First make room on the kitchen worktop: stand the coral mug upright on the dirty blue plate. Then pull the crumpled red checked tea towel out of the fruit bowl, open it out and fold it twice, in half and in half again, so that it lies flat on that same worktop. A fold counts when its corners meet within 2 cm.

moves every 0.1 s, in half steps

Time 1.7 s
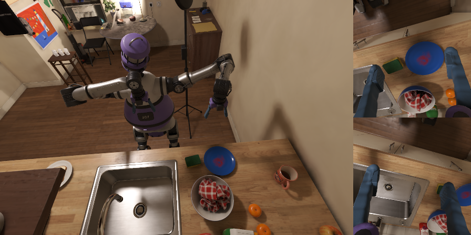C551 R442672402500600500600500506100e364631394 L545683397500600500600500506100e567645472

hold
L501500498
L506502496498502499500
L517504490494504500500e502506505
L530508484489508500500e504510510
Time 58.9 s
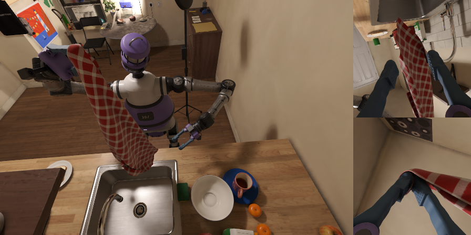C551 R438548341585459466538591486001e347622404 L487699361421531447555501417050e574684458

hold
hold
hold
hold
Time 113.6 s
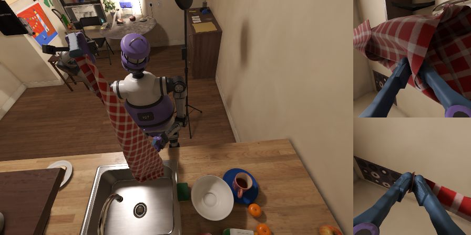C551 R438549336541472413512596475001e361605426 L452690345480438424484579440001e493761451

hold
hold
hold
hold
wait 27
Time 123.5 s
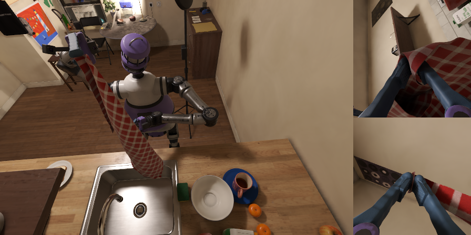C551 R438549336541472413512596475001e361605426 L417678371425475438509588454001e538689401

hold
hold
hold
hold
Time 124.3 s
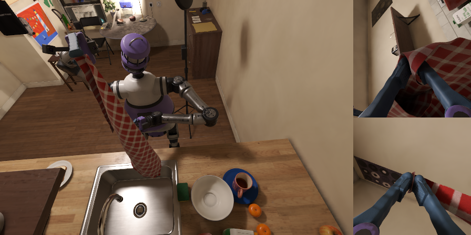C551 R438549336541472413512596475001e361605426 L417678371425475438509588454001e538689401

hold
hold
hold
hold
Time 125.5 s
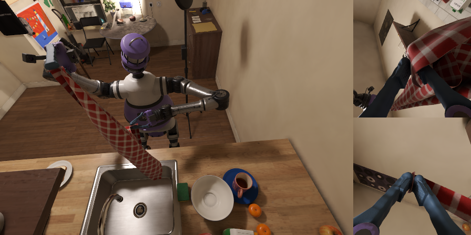C551 R417556335540477411510597479001e340611421 L431666373418486445532569436001e553667414

R412530495506502502500e424530502 L553452506475504466500e541406590
R413532497507502503500e428528512 L553452506475504466500e534422593
R418540499509500504500e432530514 L552452504475504466500e528440591
R422548501509500504500e433532516 L551452501472504467500e523460582
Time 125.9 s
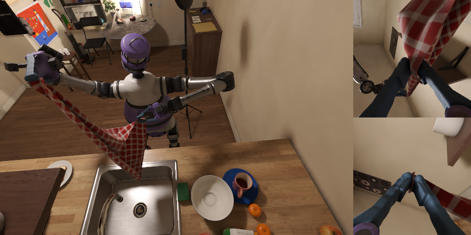C551 R399564335540483410507599484001e324618422 L442656374414497449544546423001e561651434

R430556502511502504500 L552452499471506469500e522482569
R437562507515502506500 L550452499471506469500e521506549
R447568509517500507500 L551452497471506469500e522532526
R451572510517500507500 L549452496471510471500e519540512
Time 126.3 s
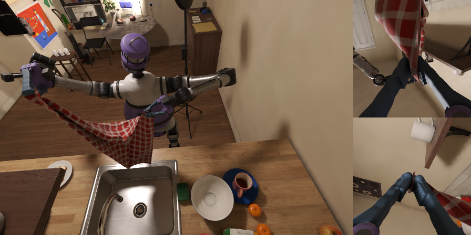C551 R385578336540494408503600494001e311625426 L454645374412507453548516414001e566652446

R453574509517500507500 L551454492471510471500e513532505
R454574512517500507500 L549452496470510473500e507518505
R456574513518500509500 L549452496470510473500
R455572514518500509500 L549452496471510471500
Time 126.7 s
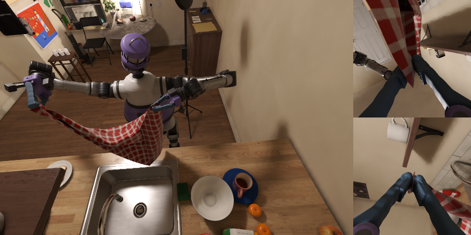C551 R375595339539507408497600507001e301633430 L465635373411516457541487410001e568657447

R456574513517500507500 L550452494471510471500
R457572511517500507500 L550452494470510473500
R464558509515500506500 L547452495470510473500
R475542509511500504500 L547454495473510472500
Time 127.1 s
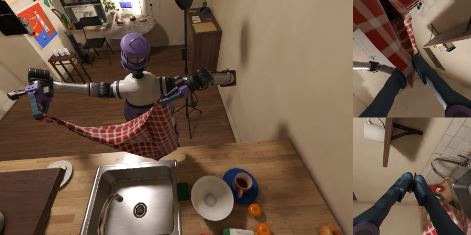C551 R366609342539519410493598517001e294642434 L476624372412526460528459413001e567655446

R487524506 L543460496476508475500
L534468496480506481500
R501500498502500501500 L519482497489502489500e496486500
L505494498497500497500e499492504
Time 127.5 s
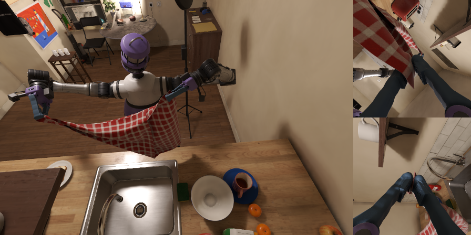C551 R365611342539521410492598519001e293644434 L482619371414531459519446418001e566652444

hold
R500500500
hold
hold
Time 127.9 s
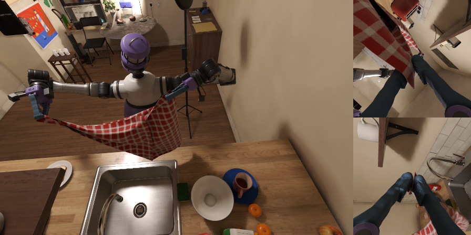C551 R366611342539521410492598519001e293644434 L482619371414531459519446418001e566651444

hold
hold
hold
hold
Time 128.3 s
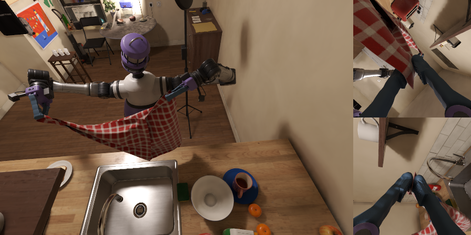C551 R366611342539521410492598519001e293644434 L482619371414531459519446418001e566651444

hold
hold
hold
hold
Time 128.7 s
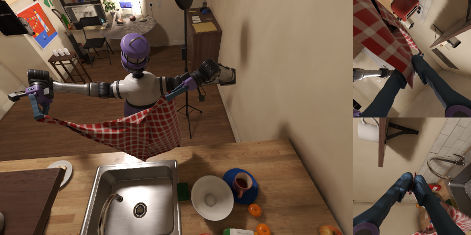C551 R366611342539521410492598519001e293644434 L482619371414531459520446418001e566651444

hold
hold
hold
hold
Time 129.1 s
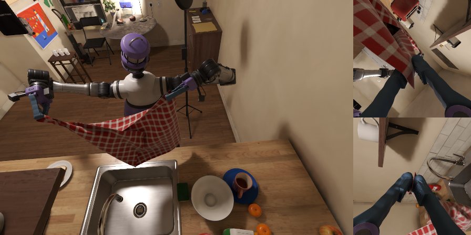C551 R365611342539521410492598519001e293644434 L482619371414531459520446418001e566651444

hold
hold
hold
hold
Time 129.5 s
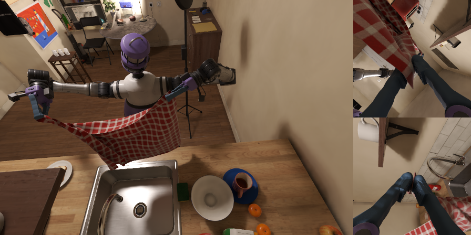C551 R366611342539521410492598519001e293644434 L482619371414531459520446418001e566651444

hold
hold
hold
hold
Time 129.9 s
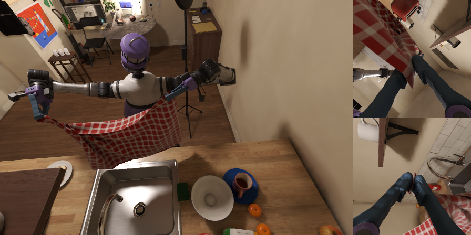C551 R365611342539521410492598519001e293644434 L482619371414531459519446418001e566651444

hold
hold
hold
hold
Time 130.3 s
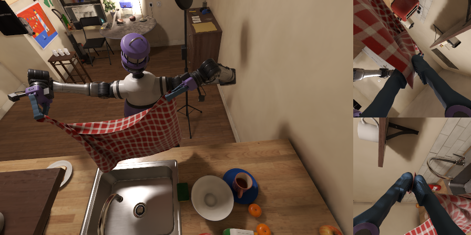C551 R365611342539521410492598519001e293644434 L482619371414531459519446418001e566651444

hold
hold
hold
hold
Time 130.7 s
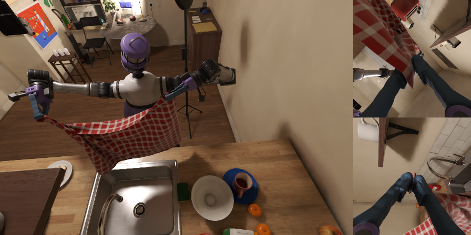C551 R366611342539521410492598519001e293644434 L482619371414531459519446418001e566651444

hold
hold
hold
hold
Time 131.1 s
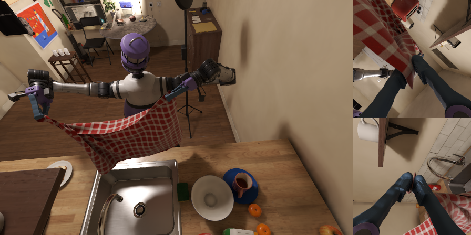C551 R365611342539521410492598519001e293644434 L482619371414531459520446418001e566651444

hold
hold
hold
hold
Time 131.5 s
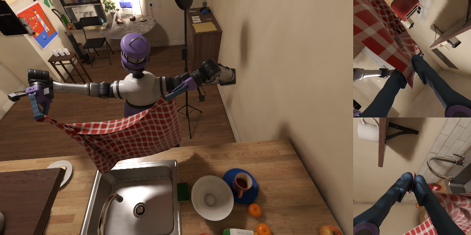C551 R365611342539521410492598519001e293644434 L482619371414531459519446418001e566651444

hold
hold
hold
hold
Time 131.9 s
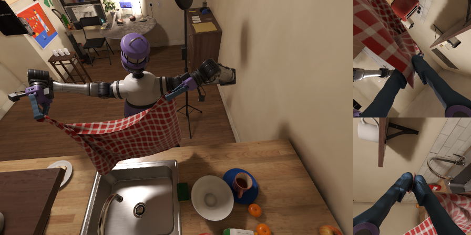C551 R366611342539521410492598519001e293644434 L482619371414531459519446418001e566651444

hold
hold
hold
hold
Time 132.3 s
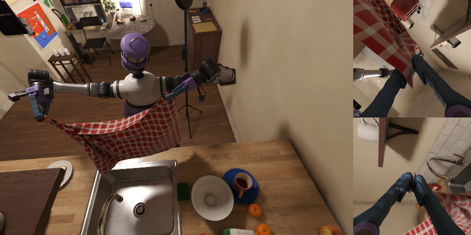C551 R365611342539521410492598519001e293644434 L482619371414531459520446418001e566651444

hold
hold
hold
hold
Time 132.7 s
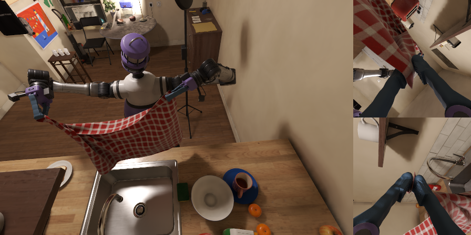C551 R365611342539521410492598519001e293644434 L482619371414531459519446418001e566651444

hold
hold
hold
hold
hold
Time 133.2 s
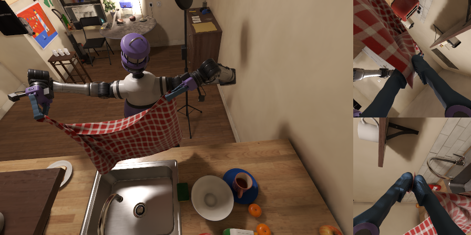C551 R366611342539521410492598519001e293644434 L482619371414531459519446418001e566651444

hold
hold
hold
hold
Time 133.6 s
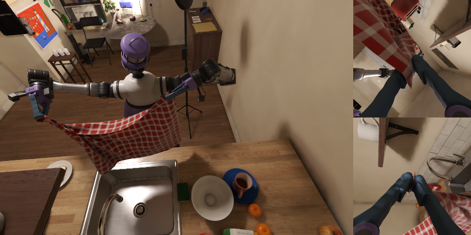C551 R365611342539521410492598519001e293644434 L482619371414531459520446418001e566651444

hold
hold
hold
hold
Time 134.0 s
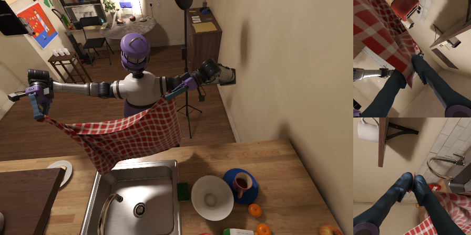C551 R365611342539521410492598519001e293644434 L482619371414531459519446418001e566651444

hold
hold
hold
hold
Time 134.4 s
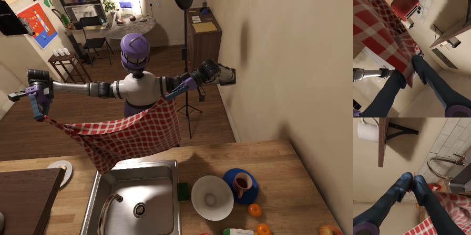C551 R366611342539521410492598519001e293644434 L482619371414531459520446418001e566651444

hold
hold
hold
hold
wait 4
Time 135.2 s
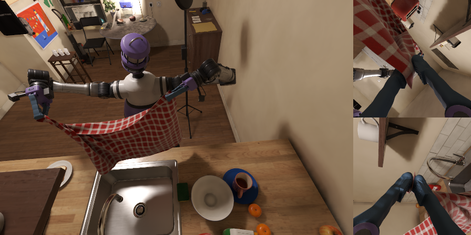C551 R365611342539521410492598519001e293644434 L482619371414531459519446418001e566651444

hold
hold
hold
hold
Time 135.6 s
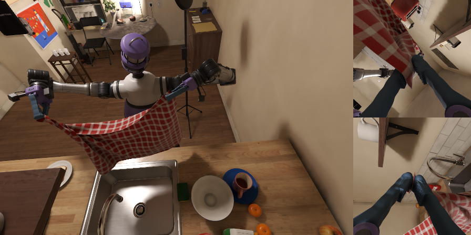C551 R365611342539521410492598519001e293644434 L482619371414531459520446418001e566651444

hold
hold
hold
hold
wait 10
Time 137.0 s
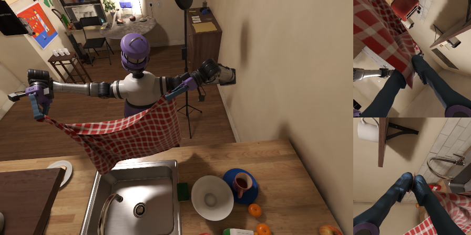C551 R365611342539521410492598519001e293644434 L482619371414531459519446418001e566651444

hold
hold
hold
hold
hold
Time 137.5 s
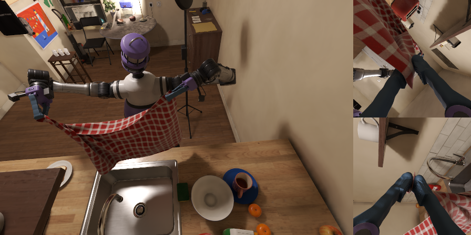C551 R365611342539521410492598519001e293644434 L482619371414531459520446418001e566651444

hold
hold
hold
hold
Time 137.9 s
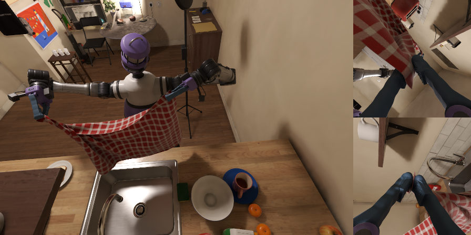C551 R365611342539521410492598519001e293644434 L482619371414531459520446418001e566651444

hold
hold
hold
hold
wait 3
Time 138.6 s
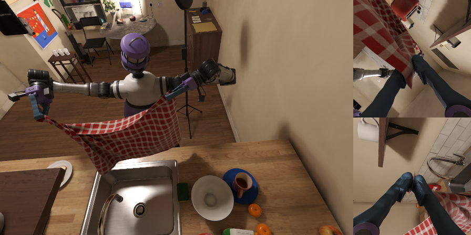C551 R365611342539521410492598519001e293644434 L482619371414531459520446418001e566651444

hold
hold
hold
hold
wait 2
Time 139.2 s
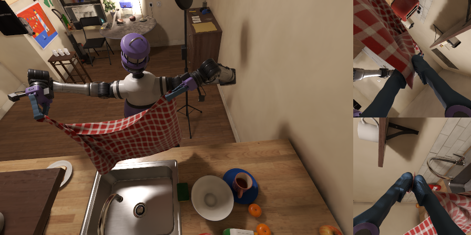C551 R365611342539521410492598519001e293644434 L482619371414531459520446418001e566651444

hold
hold
hold
hold
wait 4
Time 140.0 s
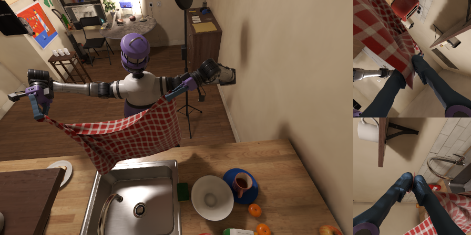C551 R366611342539521410492598519001e293644434 L482619371414531459520446418001e566651444

hold
hold
hold
hold
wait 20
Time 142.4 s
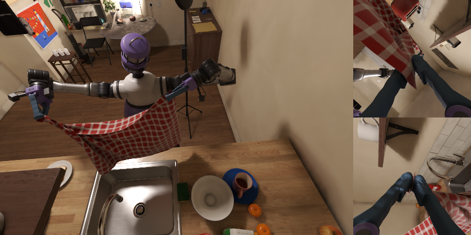C551 R365611342539521410492598519001e293644434 L482619371414531459520446418002e566651444

hold
hold
hold
hold
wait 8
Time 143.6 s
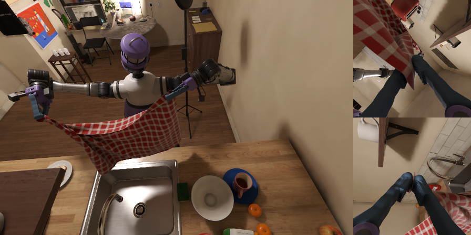C551 R365611342539521410492598519001e293644434 L482619371414531459520446418002e566651444

hold
hold
hold
hold
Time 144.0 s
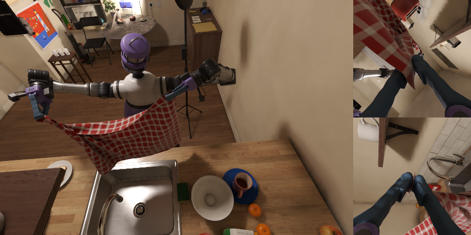C551 R365611342539521410492598519001e293644434 L482619371414531459520446418002e566651444

hold
hold
hold
hold
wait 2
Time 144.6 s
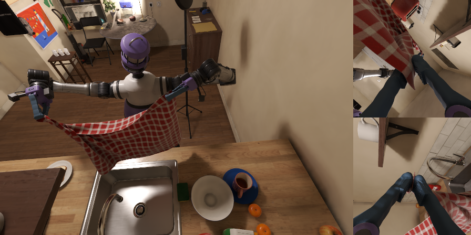C551 R365611342539521410492598519001e293644434 L482619371414531459520446418002e566651444

hold
hold
hold
hold
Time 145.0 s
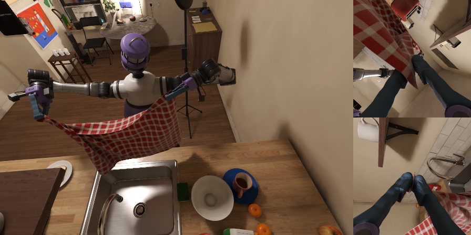C551 R365611342539521410492598519001e293644434 L482619371414531459520446418002e566651444

hold
hold
hold
hold
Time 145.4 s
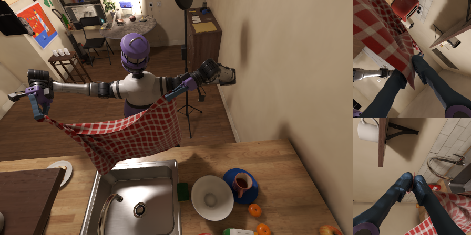C551 R365611342539521410492598519001e293644434 L482619371414531459520446418002e566651444

hold
hold
hold
hold
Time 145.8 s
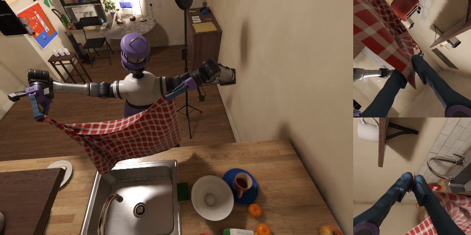C551 R365611342539521410492598519001e293644434 L482619371414531459520446418002e566651444

hold
hold
hold
hold
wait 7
